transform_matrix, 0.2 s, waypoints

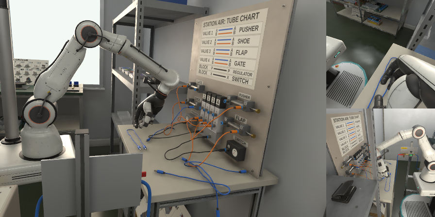R 483 3 932, -42 -32 -85, -4 94 -33, 18, tips 24 39 155, 24 94 157, 9 62 105, -14 57 94, -30 55 85. Base. Camera 74 -988 1311, 46 85 -24, 88 -46 8
matrix: -0.908 -0.038 -0.417 0.483 0.107 0.942 -0.317 0.003 0.405 -0.333 -0.852 0.932; gripper: 0.018; thumb: 0.024 0.039 0.155; index: 0.024 0.094 0.157; middle: 0.009 0.062 0.105; ring: -0.014 0.057 0.094; little: -0.030 0.055 0.085
base: 0.000 0.000 0.000

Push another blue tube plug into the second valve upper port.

matrix: -0.909 -0.221 -0.352 0.501 -0.123 0.952 -0.282 0.004 0.398 -0.213 -0.892 0.920; gripper: 0.017; middle: 0.008 0.062 0.105; ring: -0.014 0.058 0.093; little: -0.030 0.056 0.084
